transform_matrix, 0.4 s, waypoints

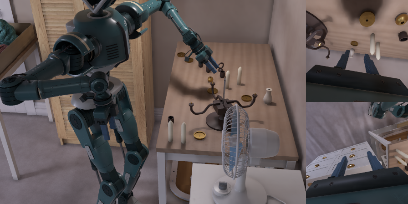R 316 -376 1071, 9 2 -100, -29 96 -1, 60. L 417 428 972, 66 12 -74, -17 99 1, 44. Base. Camera 1048 -1286 1940, -43 72 -54, 87 49 -3
right matrix: -0.953 -0.290 0.085 0.316 -0.289 0.957 0.020 -0.376 -0.087 -0.006 -0.996 1.071; gripper: 0.060
left matrix: -0.735 -0.170 0.657 0.417 -0.122 0.985 0.119 0.428 -0.668 0.007 -0.745 0.972; gripper: 0.044
base: 0.000 0.000 0.000

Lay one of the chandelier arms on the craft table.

left matrix: -0.669 -0.280 0.688 0.410 -0.190 0.960 0.206 0.395 -0.719 0.007 -0.695 0.973
